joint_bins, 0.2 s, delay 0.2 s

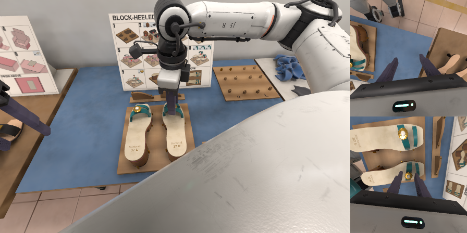R joints 90 49 -84 119 -87 95 21, 391 -189 100, 0 0 -100, 75 -66 0, 42. L joints 111 43 -101 101 105 -90 52, 456 202 158, 0 0 -100, 7 100 0, 76. Torso joints 354. Head -31 55. Camera 132 -38 463, 49 -30 -82, -52 -85 0

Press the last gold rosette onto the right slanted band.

136 128 135 126 139 137 128 179 128 128 128 128 128 128 128 152 128 128 128
